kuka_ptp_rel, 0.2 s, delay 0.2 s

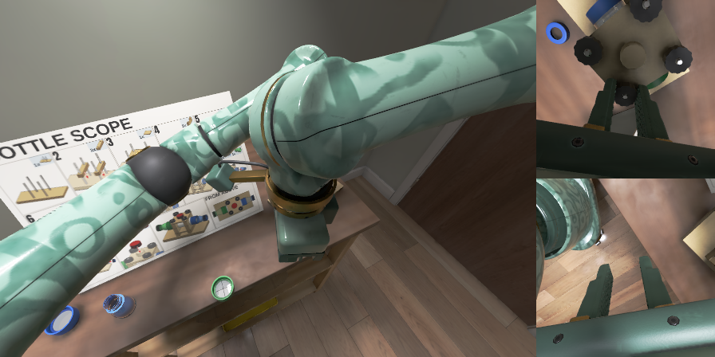R joints 128 16 -95 125 136 -95 38, 351 -20 926, 1 0 -100, 99 11 1, 31. L joints 89 -7 -58 65 116 -145 -159, 572 -46 877, 0 0 -100, -99 13 0, 22. Torso joints 190. Base. Head 3 48. Camera 214 4 1221, 67 3 -74, 5 -100 0

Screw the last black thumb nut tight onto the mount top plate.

R: PTP_REL {A1 0.05, A2 -0.03, A3 0.02, A4 0.05, A5 0.02, A6 0.02, A7 0.07}
L: PTP_REL {A1 0.04, A2 0.11, A3 -0.11, A4 0.21, A5 0.13, A6 0.03, A7 0.37}
L: GRIP(37.4)
